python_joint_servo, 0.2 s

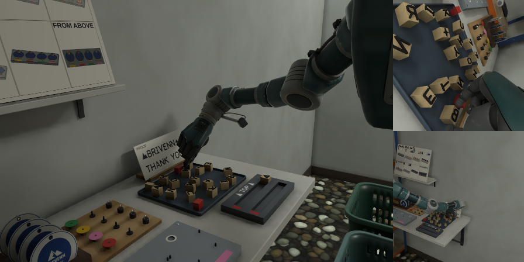R joints 40 42 -22 38 91 -81 -135, 584 -404 32, 42 5 -91, -12 99 0, 17, tips 15 24 124, 15 70 125, 6 44 74, -10 40 66, -21 39 59. Torso joints 779. Base. Camera 87 390 412, 49 -83 -29, -87 -50 -3
arm.servo_j([0.703, 0.733, -0.391, 0.666, 1.592, -1.408, -2.356])
arm.gripper.move(0.017)
arm.move_thumb(0.015, 0.024, 0.124)
arm.move_index(0.015, 0.070, 0.125)
arm.move_middle(0.006, 0.044, 0.074)
arm.move_ring(-0.010, 0.040, 0.066)
arm.move_little(-0.021, 0.039, 0.059)
torso.move(0.779)
base.move(0.000, 0.000, 0.000)

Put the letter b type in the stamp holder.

arm.servo_j([0.710, 0.725, -0.393, 0.646, 1.588, -1.405, -2.369])
arm.move_thumb(0.015, 0.024, 0.125)
arm.move_index(0.015, 0.069, 0.125)
arm.move_ring(-0.010, 0.041, 0.065)
